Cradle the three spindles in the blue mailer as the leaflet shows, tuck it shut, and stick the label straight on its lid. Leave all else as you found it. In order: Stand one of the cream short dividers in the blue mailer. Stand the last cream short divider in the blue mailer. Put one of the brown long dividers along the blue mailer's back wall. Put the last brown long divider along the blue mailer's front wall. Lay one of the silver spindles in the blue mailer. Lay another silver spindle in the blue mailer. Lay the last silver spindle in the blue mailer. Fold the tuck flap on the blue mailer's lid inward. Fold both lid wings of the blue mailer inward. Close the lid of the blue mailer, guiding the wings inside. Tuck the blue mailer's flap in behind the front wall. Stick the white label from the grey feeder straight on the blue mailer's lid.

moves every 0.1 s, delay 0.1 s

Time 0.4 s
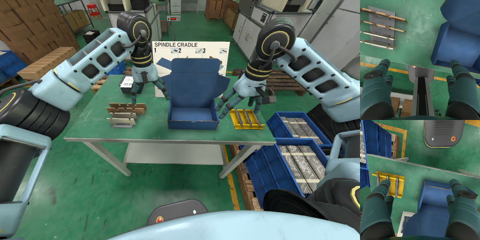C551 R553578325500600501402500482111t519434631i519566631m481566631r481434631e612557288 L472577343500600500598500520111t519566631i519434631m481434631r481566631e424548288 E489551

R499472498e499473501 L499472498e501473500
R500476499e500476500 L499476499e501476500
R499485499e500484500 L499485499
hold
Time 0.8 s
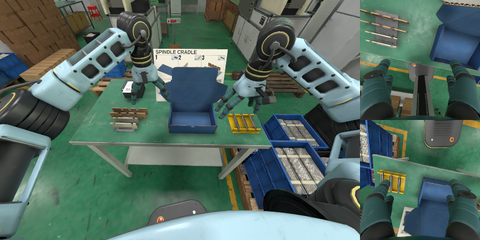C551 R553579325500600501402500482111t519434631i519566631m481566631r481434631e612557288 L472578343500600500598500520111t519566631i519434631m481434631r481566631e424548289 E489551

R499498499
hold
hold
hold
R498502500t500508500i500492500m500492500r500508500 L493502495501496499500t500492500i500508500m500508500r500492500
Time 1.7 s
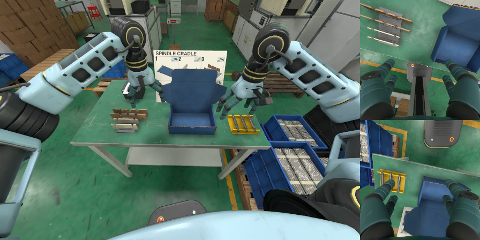C551 R553581326500600500402500482094t519445631i519556632m481556632r481444632e611556288 L468580341501600503596498528094t519555631i519444631m481444631r481556631e416547286 E489551

R497510507t500511500i500489500m500489500r500511500e497498503 L465515478505479496500t500489500i500511500m500511500r500489500
R496511508t500512500i500488500m500488500r500512500e499498502 L465515477505479496500t500489500i500511500m500511500r500489500
R496513509t500512500i500489500m500489500r500511500 L464515477504479496500t500489500i500511500m500511500r500489500
R495514509t500512500i500489500m500489500r500511500 L464515478505479496500t500489500i500511500m500511500r500489500
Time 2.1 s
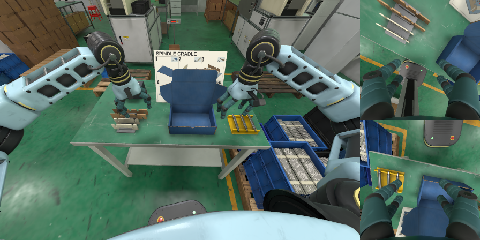C551 R552585329500600500402500482068t519459631i519543631m481543631r481457631e611555289 L456585334504599511586491550069t519542631i519457631m481457631r481543631e401550277 E489551

R495514510t500512500i500488500m500488500r500512500 L465515478505479496500t500488500i500511500m500511500r500489500
R495515510t500512500i500488500m500488500r500512500 L465515478505479496500t500488500i500512500m500512500r500488500
R495516510t500511500i500488500m500488500r500512500 L465514478505479496500t500488500i500512500m500512500r500488500
R495516510t500506500i500492500m500492500r500508500 L465514478505479496500t500494500i500511500m500511500r500488500
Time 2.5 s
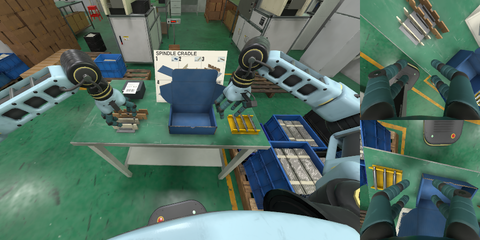C551 R550590333500600500402500482039t519474631i519530632m481530632r481470632e610556291 L444590327505598519570483570041t519527632i519469632m481469632r481531632e388554264 E489551

R495516511t500503500i500494500m500494500r500506500 L465514478505478496500t500496499i500506499m500506499r500494499
R495516511t500503499i500495499m500495499r500505499 L465515478505479496500t500496499i500504499m500504499r500496499
R495516510t500509497i500487496m500487496r500513496 L465515479505479496500t500491497i500512496m500512496r500489496
R495515510t500499500i500498500m500498500r500502500 L466515479505479497500t500498500i500505499m500505499r500495499
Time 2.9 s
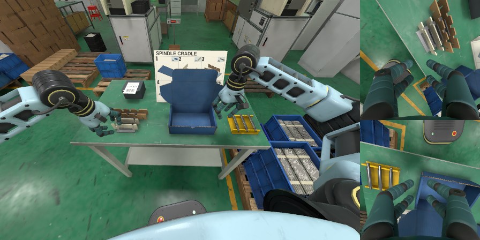C551 R549596338500600500402500482023t519481631i519521631m481521631r481479631e608558293 L432595319504596527548474584024t519519631i519479631m481479631r481521631e379556248 E489551

R496514509t500497501 L466514479505479497500t500503501i500499501m500499501r500501501
R496513509 L467514479505479497500
R496512508 L467514478505479496500
R496511507 L466514478505479496500
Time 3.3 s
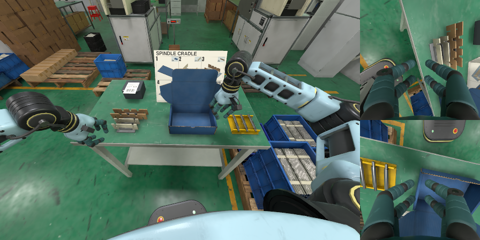C551 R547601341500600500402500482020t519481631i519518631m481518631r481482631e606560294 L420601312501594534524467591020t519518631i519482631m481482631r481518631e375555232 E489551

R497510506 L466514478505479496500
R498508505 L467514479505480496500
R498507504501499500500 L470513481505481497500
R498506504 L475510485504484498500
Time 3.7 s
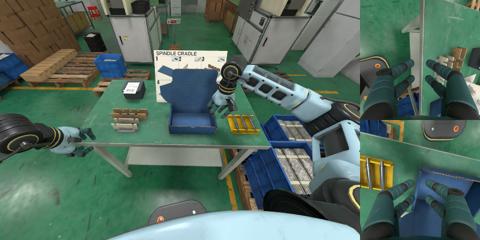C551 R546605344500600500402500482021t519481631i519519631m481519631r481481631e604562296 L408606305496592539498460592022t519519631i519481631m481481631r481519631e375551216 E489551

R498506504 L482508488503488498500
L489504493501493499500
hold
hold
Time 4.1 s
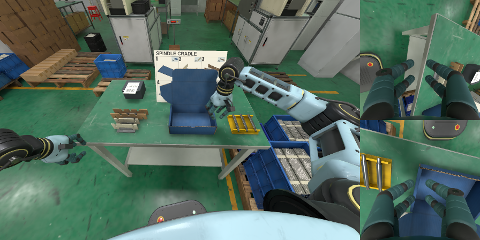C551 R545607346500600501402501481021t519481631i519519631m481519631r481481631e603563297 L400609301492590542483457589022t519519631i519481631m481481631r481519631e376548208 E489551

hold
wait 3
R501499498 L501499498
hold
hold
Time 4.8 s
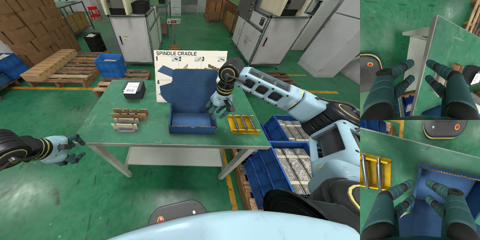C551 R545607346500600501402501481021t519481631i519519631m481519631r481481631e603563297 L400609301491590542482457589022t519519631i519481631m481481631r481519631e376548208 E489551

hold
hold
B503498495
B512492481
B523484463
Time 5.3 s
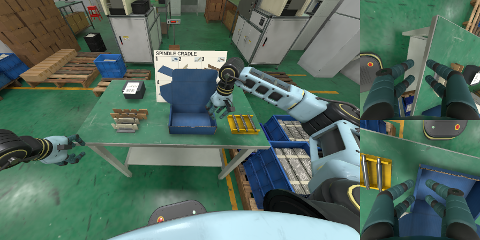C551 R545607346500600501402501481021t519481631i519519631m481519631r481481631e604563297 L400609301492590542482457589022t519519631i519481631m481481631r481519631e376548208 E489551

B532477448
B536474442
B534474444
B528479455
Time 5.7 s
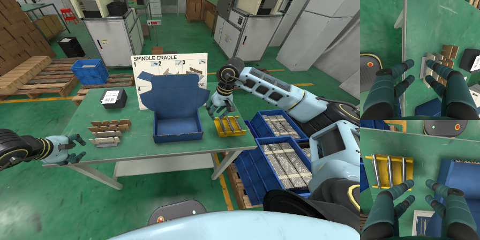C551 R545607346500600501402501481021t519481631i519519631m481519631r481481631e604563296 L400609301492590542482457589022t519519631i519481631m481481631r481519631e376548208 E489551

B517488472
hold
hold
R497498497
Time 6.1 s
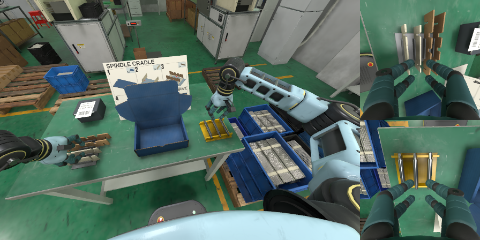C551 R545607344500600501402500481021t519481631i519519631m481519631r481481631e603562295 L400609299491590542482457589022t519519631i519481631m481481631r481519631e375548205 E489551

hold
hold
hold
hold
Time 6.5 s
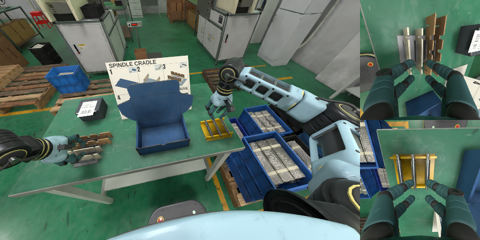C551 R545607346500600501402501481021t519481631i519519631m481519631r481481631e603563297 L400609301492590542482457589022t519519631i519481631m481481631r481519631e376548208 E489551

hold
hold
hold
hold
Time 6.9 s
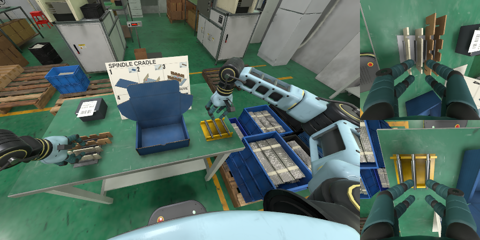C551 R545607346500600501402501481021t519481631i519519631m481519631r481481631e603563297 L400609300491590542482457589022t519519631i519481631m481481631r481519631e376548208 E489551

E506498
E523492
E541486
E547484
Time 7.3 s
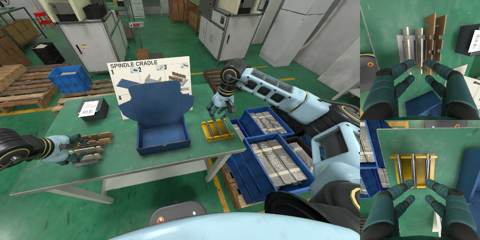C550 R548607344500600501401501483021t519481631i519519631m481519631r481481631e605563294 L402609303492590542484457589022t519519631i519481631m481481631r481519631e376548211 E490550

E534488
hold
hold
hold
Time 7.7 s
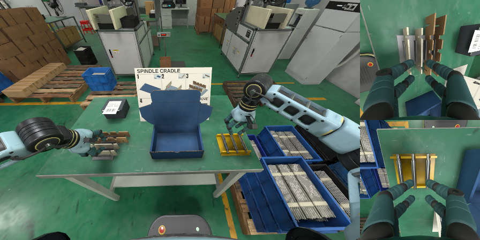C547 R565608335501600501400501499021t519481631i519519631m481519631r481481631e614564276 L415611317499590543499457590022t519519631i519481631m481481631r481519631e374549230 E500547

hold
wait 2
Lt500512500i500510500m500510500r500511500
Lt500513500i500517494m500517494r500512500
Li500517494m500517494r500512500
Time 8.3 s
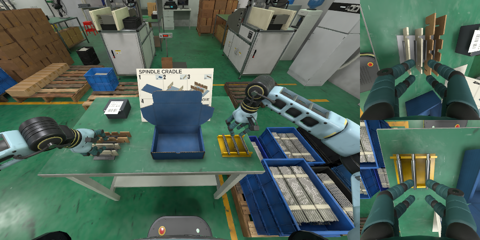C547 R566608334501600501400501500021t519481631i519519631m481519631r481481631e614564275 L415611317500590543499457590024t519526631i519485631m481485631r481524631e374549231 E500547

Li500516493m500516493
Li500512493m500512493
Lt500501500i500509493m500509493
Li500506494m500506494
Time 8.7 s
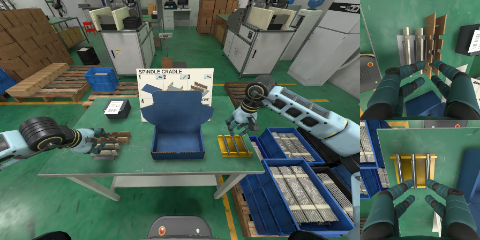C547 R566608334501600501400501500021t519481631i519519631m481519631r481481631e614564275 L415611317500590543499457590012t519532631i519504623m481504623r481532631e374549231 E500547

Li500504495m500504495
hold
hold
L497509495
L492519490
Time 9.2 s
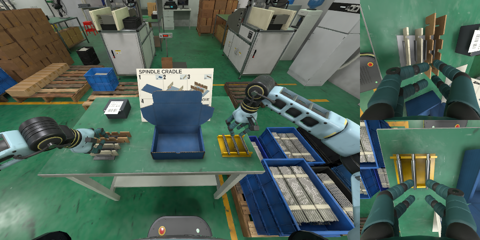C547 R566608334501600501400501500021t519481631i519519631m481519631r481481631e614564275 L415611317500590543499457590008t519533631i519508617m481508617r481533631e374549231 E500547

L488530487501499500500
L487535486
L490534489
L495530494
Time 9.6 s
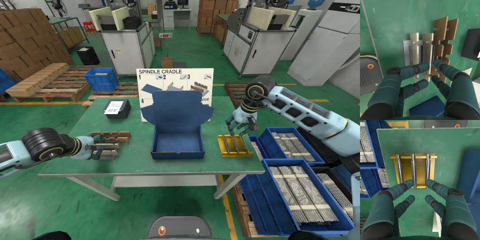C547 R566608334501600501400501500021t519481631i519519631m481519631r481481631e614564275 L412620314499590543498457590008t519533631i519509617m481509617r481533631e374548228 E500547

L498522499
L501516502
hold
L501503501
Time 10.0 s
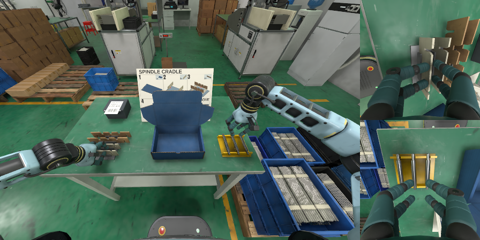C547 R566608334501600501400501500021t519481631i519519631m481519631r481481631e614564275 L410629313499590543498457590008t519533631i519509617m481509617r481533631e374550230 E500547

hold
hold
hold
Lt500493500r500495500
Lt500495501r500497501
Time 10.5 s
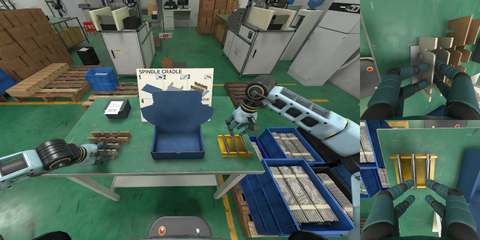C547 R566608334501600501400501500021t519481631i519519631m481519631r481481631e614564275 L410630314499590543498457590007t519533631i519509617m481509617r481533631e374550230 E500547

Lt500495501
Lt500494501r500497501
Lt500493500r500496500
Lt500493500r500496500
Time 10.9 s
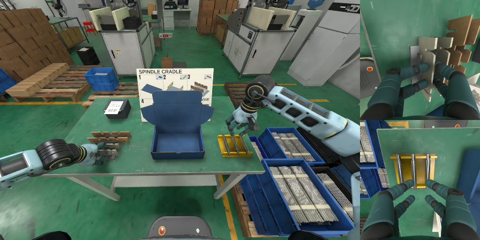C547 R566608334501600501400501500021t519481631i519519631m481519631r481481631e614564275 L410630314499590543498457590000t519525632i519509617m481509617r481529632e374550230 E500547

Lt500493499r500496500
Lt500493499r500496500
L500500499t500493499i500501500r500496500
Lt500494500m500501500r500496500
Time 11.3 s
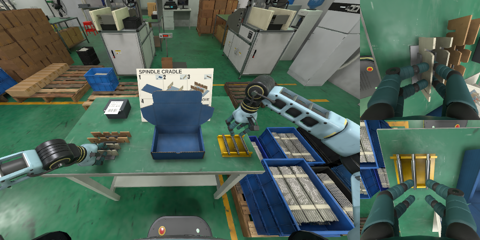C547 R566608334501600501400501500021t519481631i519519631m481519631r481481631e614564275 L410629314499590544498456590000t519520632i519508617m481508617r481524632e374550230 E500547

Lt500494500i500503500r500496500
Lm500502500r500496500
hold
L500499500
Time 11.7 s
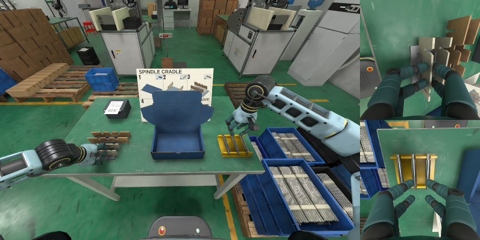C547 R566608334500600501400500500021t519481631i519519631m481519631r481481631e614564275 L410629314499590544498456590000t519519633i519508619m481508618r481521632e374550230 E500547

L500489500
L501476500m500501498
L503463500500499500500i500504498
L507458501500496500500m500501498r500497500
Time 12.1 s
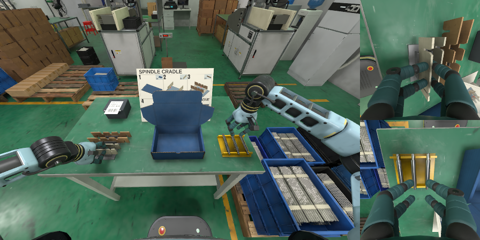C547 R566608334501600501400501500021t519481631i519519631m481519631r481481631e614564275 L411624314499590543498457590000t519519634i519507619m481508618r481520633e374549229 E500547

L518464505500490500500m500502498
L529473509500484500500i500504497m500503497
L537483512500480500500m500504496r500497499
L540489512500479500500
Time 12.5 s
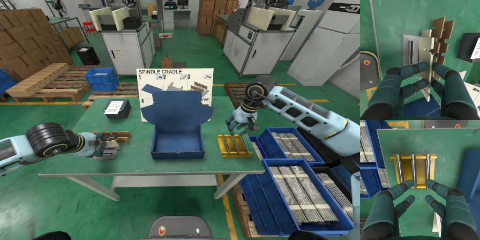C547 R566608334501600501400501500021t519481631i519519631m481519631r481481631e614564276 L417613316493590543487457589000t519519634i519507619m481508617r481520633e374549232 E500547

L542492512500478500500
L542492511500478500500e519526567
L542493510500477500500e525522567
L540494510500478501500
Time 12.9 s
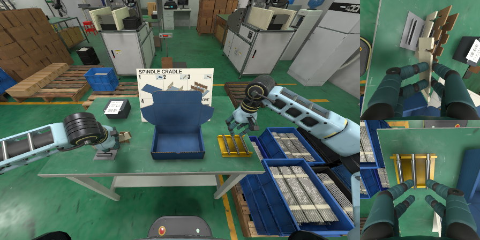C547 R566608334501600501400501500021t519481631i519519631m481519631r481481631e614564275 L431610320483590539463457583000t519519634i519507619m481508616r481520633e377559252 E500547

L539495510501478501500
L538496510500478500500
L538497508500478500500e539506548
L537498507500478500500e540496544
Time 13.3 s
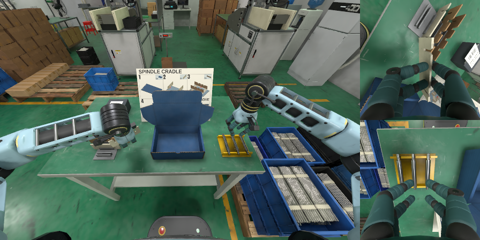C547 R566608334501600501400501500021t519481631i519519631m481519631r481481631e614564275 L445608324472590533442457569000t519519634i519507619m481508616r481520633e389565273 E500547

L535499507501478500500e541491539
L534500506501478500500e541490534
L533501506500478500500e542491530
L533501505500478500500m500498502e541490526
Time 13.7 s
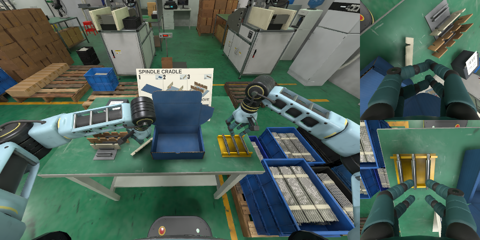C547 R566608334501600501400501500021t519481631i519519631m481519631r481481631e614564275 L457608326464590524426456551000t519516633i519509618m481510615r481518632e403563288 E500547

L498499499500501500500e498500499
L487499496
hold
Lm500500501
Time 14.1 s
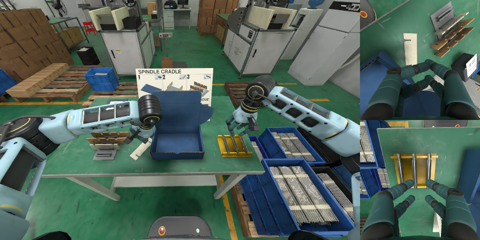C547 R566609334500600501400500500021t519481631i519519631m481519631r481481631e614564275 L459608326463590523424456549000t519516633i519509618m481509616r481518632e407562291 E500547

hold
Lt500498498i500494505m500491508r500497499
L498501498499500498500t500510498i500465513m500465514r500509499
L493504495497500494500t500521498i500455512m500456512r500520499e490498493
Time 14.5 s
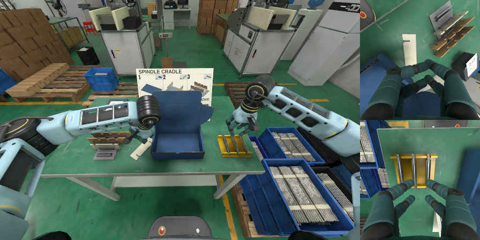C547 R566609334500600501400500500021t519481631i519519631m481519631r481481631e614564275 L458608326463590523425456549000t519516632i519506620m481504621r481517632e406562290 E500547

L488507493494500490500e481495487
L485510491492499487500e474496481
L483511489491499485500t500504500e473500477
L483513488490499484500e470501473
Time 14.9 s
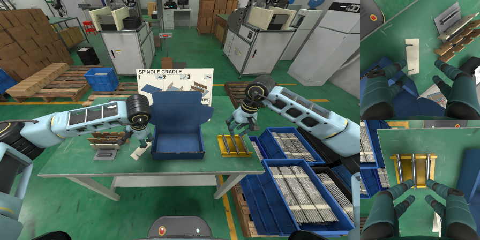C547 R566609334500600501400500500021t519481631i519519631m481519631r481481631e614564275 L455611324474595516420469552055t519536631i519465631m481465631r481536631e400562286 E500547

L483512489490500484500e473502473
L484512490490500484500
L487509491492499487500
L490508493494499490500
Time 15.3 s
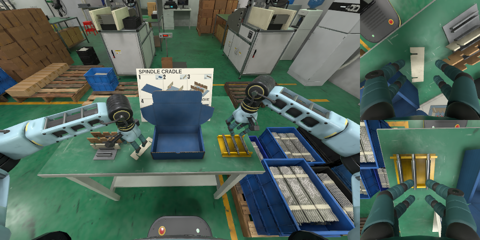C547 R566608334500600501400500500021t519481631i519519631m481519631r481481631e614564275 L450616320493600504416492554057t519537631i519463631m481463631r481537631e391562277 E500547

L494504495496499494500
L497502497498500497500
hold
hold
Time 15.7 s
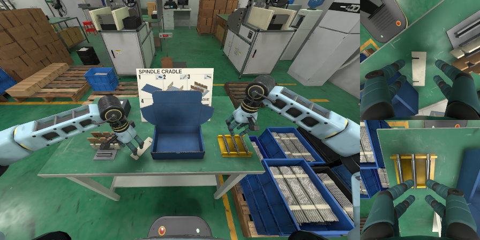C547 R566608334500600501400500500021t519481631i519519631m481519631r481481631e614564275 L448617319500600500415500553057t519537631i519463631m481463631r481537631e387562272 E500547

L500509499
L500519499500501500500
L500527499
L501528499
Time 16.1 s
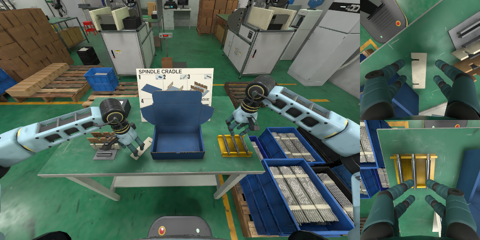C547 R566608334500600501400500500021t519481631i519519631m481519631r481481631e614564275 L448623319500600499416500554057t519537631i519463631m481463631r481537631e387564272 E500547

L501525499
L500520498
L499516499
L500514498
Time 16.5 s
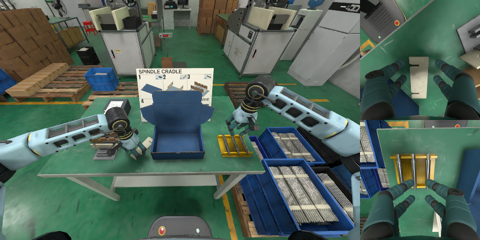C547 R566608334500600501400500500021t519481631i519519631m481519631r481481631e614564275 L448630319500600499416500554057t519537631i519463631m481463631r481537631e388567272 E500547

L500510499
hold
hold
L500500499
hold
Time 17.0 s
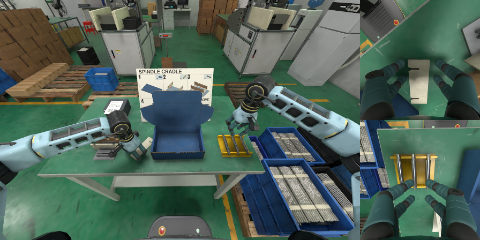C547 R566608334500600501400500500021t519481631i519519631m481519631r481481631e614564275 L448633319500600500416500554057t519537631i519463631m481463631r481537631e388568272 E500547

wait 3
Li500499500
hold
hold
Lt500495500i500505500m500505500r500495500
hold
Lt500495500i500505500m500505500r500495500
Lt500495500i500505500m500505500r500495500
L500501499t500495500i500505500m500505500r500495500
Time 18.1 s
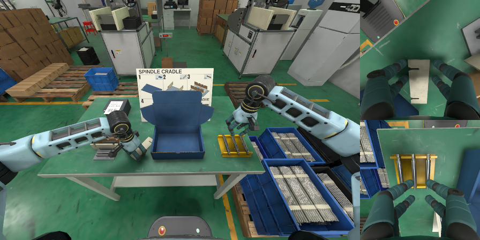C547 R566608334500600501400500500021t519481631i519519631m481519631r481481631e614564275 L448633319500600500416500554049t519533631i519467631m481468631r481533631e388568272 E500547

Lt500495500i500505500m500505500r500495500
Lt500495500i500505500m500505500r500495500
Lt500495500i500505500m500505500r500495500
Lt500495500i500505500m500505500r500495500
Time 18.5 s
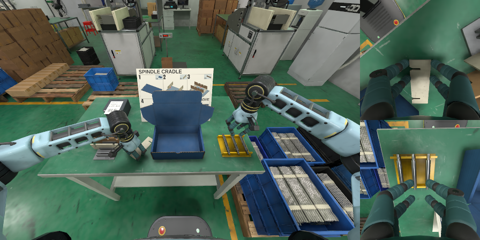C547 R566608334500600501400500500021t519481631i519519631m481519631r481481631e614564275 L448633319500600500416500554038t519527631i519473631m481474631r481527631e388568272 E500547

Lt500500499i500505500m500499500r500499500
L500498499t500497499i500504499m500505499r500495499
L500495499t500494499i500508498m500509498r500491498
L500490500
L499485499t500495499i500508498m500508498r500492498
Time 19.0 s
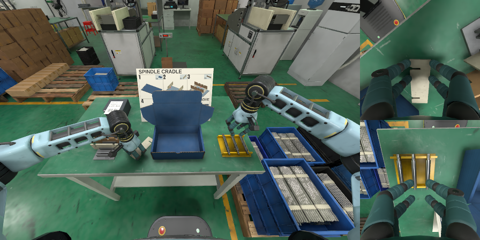C547 R566608334500600501400500500021t519481631i519519631m481519631r481481631e614564275 L448632319500600500416500554032t519524630i519476631m481477630r481524631e388568272 E500547

L499475499t500494499i500508498m500508498r500492498
L499464499t500498501i500501502m500501502r500499502
L502455498499499497500t500498501i500500502m500500502r500500502
L505451496498498493500t500498501i500500502m500500502r500500502
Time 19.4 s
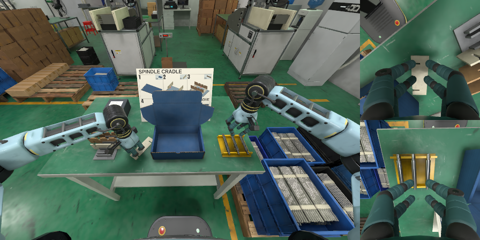C547 R566608334500600501400500500021t519481631i519519631m481519631r481481631e614564275 L448625319500600500416500554017t519518630i519484629m481485629r481516629e387565272 E500547

L508457493496496487500t500496501i500503501m500503501r500497501
L510468491494495483500t500496500i500504500m500504500r500496500
L511478490494494480500t500495500i500505500m500505500r500495500
L512485490493494479500t500495500i500505500m500505500r500495500
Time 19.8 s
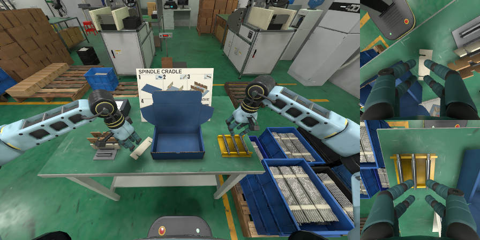C547 R566608334500600501400500500021t519481631i519519631m481519631r481481631e614564275 L450610317513599497415513551013t519515631i519485631m481486631r481515631e385561269 E500547

L512488490494494479500t500495500i500505500m500504500r500495500
L513490491494494479500t500495500i500505500m500505500r500495500
L513491491494494478500t500495500i500505500m500505500r500495500
L514491491493494478500t500496500i500505500r500495500
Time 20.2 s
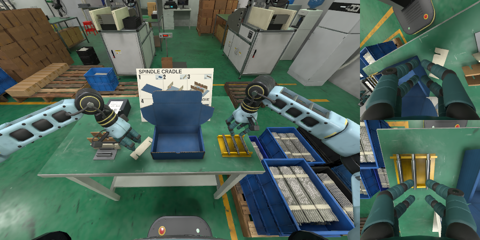C547 R566608334500600501400500500021t519481631i519519631m481519631r481481631e614564275 L455605314537593492417537543001t519508631i519491631m481491631r481509631e382561264 E500547

L515492491493494478500t500497499i500505498m500505498r500495498
L516493491494493479500t500492496i500512494m500512494r500488494
L517494492494493479500t500488494i500518491m500518491r500483491
L518495492494493479500i500517492
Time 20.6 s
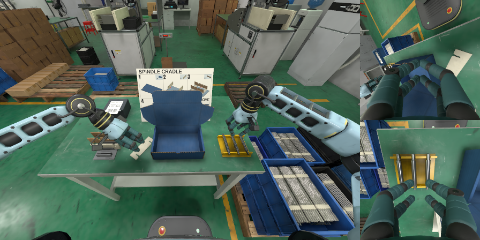C547 R566608334500600501400500500021t519481631i519519631m481519631r481481631e614564275 L461602311560579488427560533000t519506631i519494631m481494631r481506631e379561258 E500547

L520496492494494478500i500516492m500516492
L522498492494494478500
L523498493494494479500
L524499493494494479500
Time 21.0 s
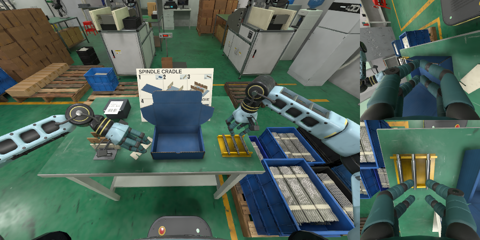C547 R566608334500600501400500500021t519481631i519519631m481519631r481481631e614564275 L468600308579560489443579522000t519505631i519494631m481495631r481506631e378562254 E500547

L525498493494493479500
L525499493494493479500
L525499493494493479500
L524500493494494479500
